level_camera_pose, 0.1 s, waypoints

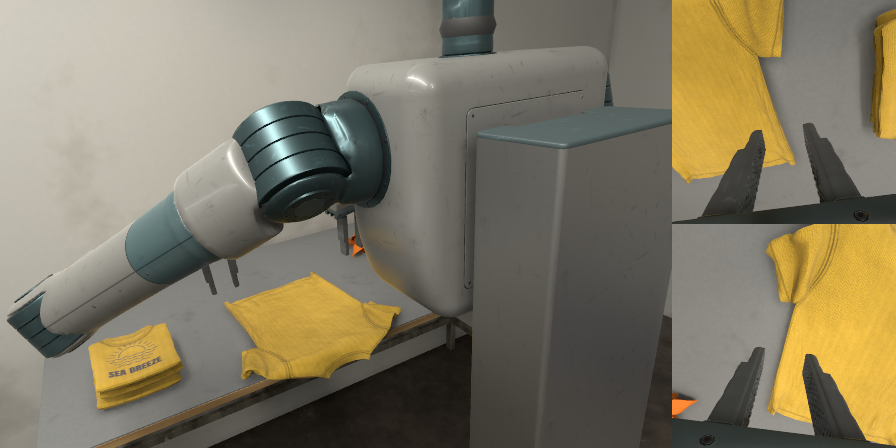R 6 484 1147, -2 98 20, -78 11 -62, 42. L -301 485 975, -4 94 34, -92 10 -39, 42. Base. Camera 665, -3 34 94, 100 8 0
R502621537498598520422511438042 L425621494496594534408510461042 B500500500

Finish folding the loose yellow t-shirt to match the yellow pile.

R500620537499599513418507443041 L427620495497597522409507458042
